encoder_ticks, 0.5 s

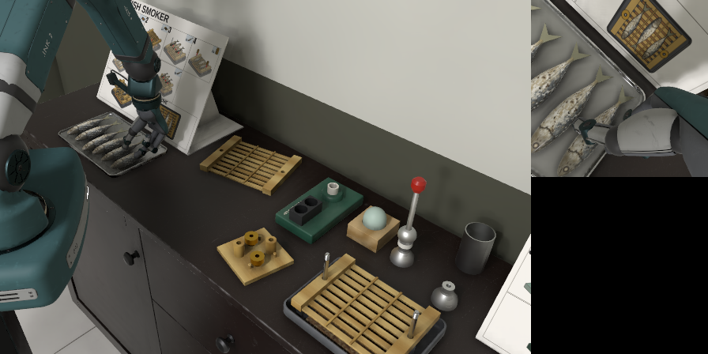R joints -69 47 101 32 33, 205 452 878, -49 -35 -80, 65 47 -60, 0, tips 65 38 115, 21 43 118, 5 40 64. Torso joints 708. Base. Camera 343 -625 1597, 12 79 -60, 99 -15 1
1268,2587,3193,2414,2420,0,65,38,115,21,43,118,5,40,64,708,0,0,2048

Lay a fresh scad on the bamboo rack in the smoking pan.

1268,2609,3188,2396,2420,0,66,37,115,21,44,119,5,40,64,708,0,0,2048
